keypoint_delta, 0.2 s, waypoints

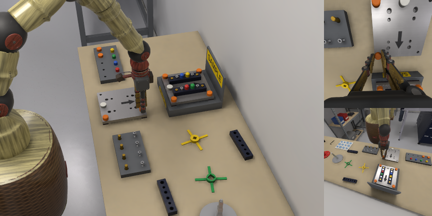R -79 1239 1296, 1 100 1, -23 -1 97, 22. Base. Camera 1298, 0 69 72, 100 0 0

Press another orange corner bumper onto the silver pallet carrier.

R501500500494501522504501479
